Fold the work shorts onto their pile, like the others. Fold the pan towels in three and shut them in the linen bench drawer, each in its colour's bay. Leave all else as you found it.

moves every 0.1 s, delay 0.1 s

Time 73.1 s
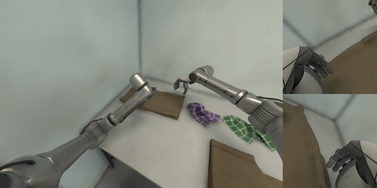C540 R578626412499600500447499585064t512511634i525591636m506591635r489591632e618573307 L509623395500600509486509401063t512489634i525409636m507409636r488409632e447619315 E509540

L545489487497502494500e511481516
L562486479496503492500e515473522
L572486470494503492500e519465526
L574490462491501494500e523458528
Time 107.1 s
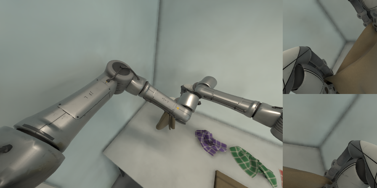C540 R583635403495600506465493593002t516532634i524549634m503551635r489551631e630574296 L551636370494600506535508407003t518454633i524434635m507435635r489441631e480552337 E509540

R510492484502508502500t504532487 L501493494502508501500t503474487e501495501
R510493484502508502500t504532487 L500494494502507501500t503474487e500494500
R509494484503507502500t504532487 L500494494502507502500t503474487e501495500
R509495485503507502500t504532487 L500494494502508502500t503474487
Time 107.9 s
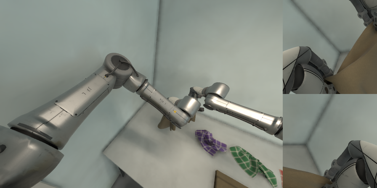C540 R592630391491599515488484598002t516532634i524549634m503551635r489551631e642578281 L553631366491598515513516402003t518454633i524434635m507435635r489441631e479546338 E509540

R501495484503508501500t504532488 L498494495503508501500t503474487
R501496483503508501500t504532487e505507486 L498494494503508501500t503474487
R501495484503507501500t504532487 L498495494503508501500t503474487
R502495483503507501500t504532488 L498496494504508501500t503474487
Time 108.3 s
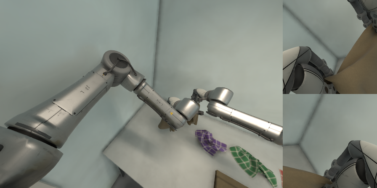C540 R593629385492598520500480598002t516532634i524549634m503551635r489551631e645582274 L553630365491598520501520402003t518454633i524434635m507435636r489441631e478543338 E509540

R502496483504508501500t504532488 L498495495504507501500t503474487
R501496483504508501500t504532488 L498495495503507501500t503474487e499495500
R501496483503508501500t504532487 L497496495503508501500t503475487e498493500
R501496483503508501500t504532487 L497496494503508501500t503475487
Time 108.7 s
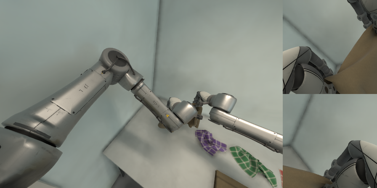C540 R595628378492596526511475596002t516532634i524549634m503551635r489551631e646586267 L553628363492596526490525404003t518454633i524434635m507435636r489441631e477541338 E509540

R500496484503508501500t504532487 L497496495503508501500t503475487
R500496484503507501500t504532487 L497497494503508501500t503475487
R500496483503507501500t504532487 L497497495504507501500t503475488
R501497483503508500500t504532487 L496497495504507501500t503475488
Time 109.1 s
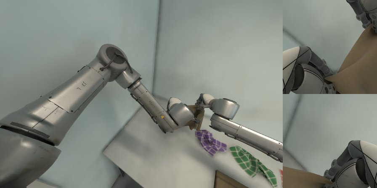C540 R596626372494595532522470593002t516533634i524549634m503551635r489551631e647589262 L552627361494595532478529407003t518453633i524434635m507435636r489441631e475539339 E509540

R500498485503507500500t504532487 L496498496503507501500t503475488
R499498487503505501500t504532487 L496498496502506500500t503475488
R499498490502504501500t504532487e499503496 L497498497501504500500t503475488
R498499493501503500500t504532487e499501499 L498499498501502500500t503475488
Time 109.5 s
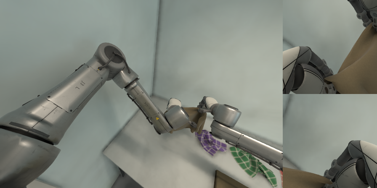C540 R597625366496593537532466589001t516533634i524549634m503551635r489551631e647593257 L551626360496593537468534411003t518453633i524434635m507435636r489441631e473538339 E509540

Rt504532487 L498499498t503475488
R499499498t504532487 Lt503475488
Rt504532487 Lt503475488
Rt504532487 Lt503475488
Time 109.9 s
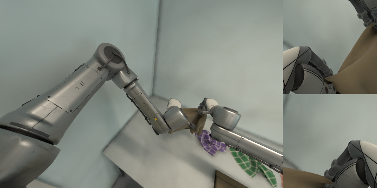C540 R597626364497593538534466588001t516533634i524549634m503551635r489551631e647594256 L551627360496593538467534412003t518453633i524434635m507435636r489441631e473538339 E509540

Rt504532487 Lt503475488
Rt504532487 Lt503475488
Rt504532487 L498498499t503475488
Rt504532487 Lt503475488
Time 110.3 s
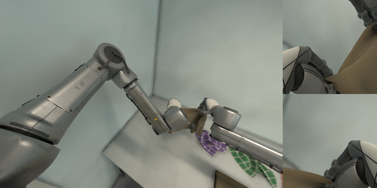C540 R597626364497593537534466588001t516533634i524549634m503551635r489551631e648593256 L551627360496593538467534412003t518453633i524434635m507435636r489441631e473538339 E509540

Rt504532487 Lt503475488
Rt504532487 Lt503475488
Rt504532487 Lt503475488
Rt504532487 Lt503475488
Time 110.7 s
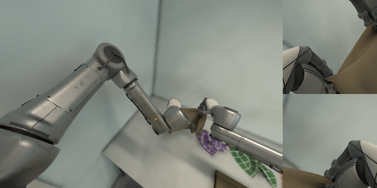C540 R597626364497593537534466588001t516533634i524549634m503551635r489551631e648593256 L551626360496593538467534412003t518453633i524434635m507435636r489441631e473538339 E509540

Rt504532487 Lt503475488
Rt504532487 Lt503475488
Rt504532487 Lt503475488
Rt504532487 Lt503475488 B497498494
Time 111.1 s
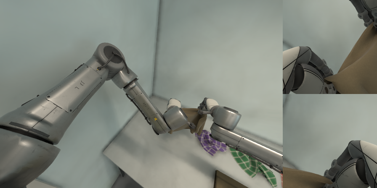C540 R597626364497593537534466588002t516533634i524549634m503551635r489551631e648593256 L551626360496593538467534412003t518453633i524434635m507435636r489441631e473538339 E509540

Rt504532487 Lt503475488 B489493482
Rt504532487 Lt503475488 B480487467
Rt504532487 L502497493501501501500t503475488 B472481453
Rt504532487 Lt503475488 B464477442
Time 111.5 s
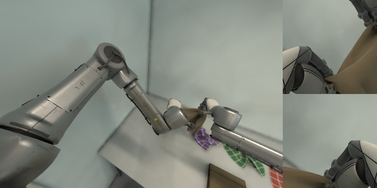C540 R597626363497593537534466588001t516533634i524549634m503551635r489551631e648593257 L552627359497593537467534412003t518453633i524434635m507435636r489441631e471538338 E509540

Rt504532487 Lt503475488 B459474434
Rt504532487 Lt503475488 B456473428
Rt504532487 Lt503475488 B456473427
Rt504532487 Lt503475488 B457474429
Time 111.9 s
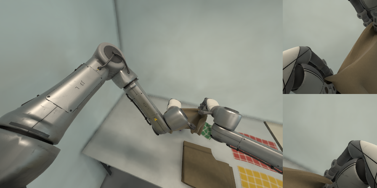C540 R596626364496593537534466588001t516533634i524549634m503551635r489551631e644593262 L551627359496592538466534413003t518453633i524434635m507435636r489441631e467538341 E509540

Rt504532488 Lt503475488 B461476436
Rt504532488 Lt503475488 B466479445
Rt504532487 Lt503475488 B473483456
Rt504532487 L497499501t503475488 B482488470
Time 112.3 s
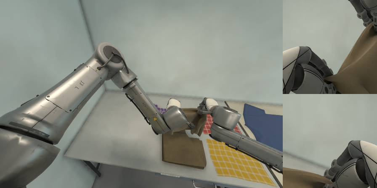C540 R596626365496593538534466588001t516533634i524549634m503551635r489551631e645594261 L550626361496592538466534413002t518453633i524434635m507435636r489441631e468538342 E509540

Rt504532487 Lt503475488 B492494486
Rt504532487 Lt503475488
Rt504532487 Lt503475488
Rt504532487 Lt503475488
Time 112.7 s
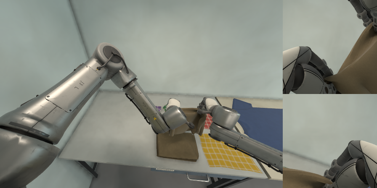C540 R596626365497593537534466588001t516533634i524549634m503551635r489551631e647594257 L550627361496593538466534412002t518453633i523434635m507435636r489441631e472538339 E509540

Rt504532487 Lt503475488
Rt504532487 Lt503475487
Rt504532487 Lt503475487
Rt504532487 Lt503475488
